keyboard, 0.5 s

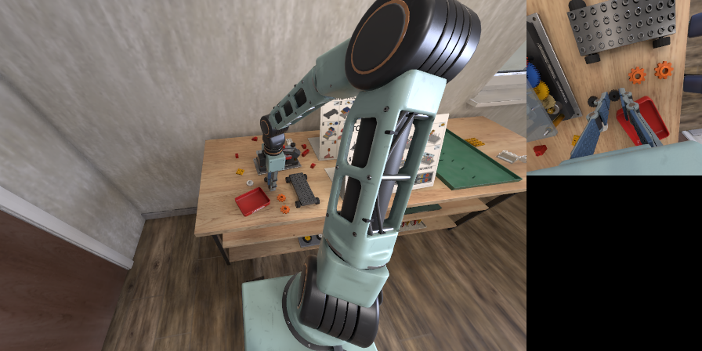R 35 567 465, 0 100 0, 26 0 -97, 23. Base. Head -8 48. Camera 604, 0 74 67, 100 0 0

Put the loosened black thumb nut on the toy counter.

> a1 f8 x13
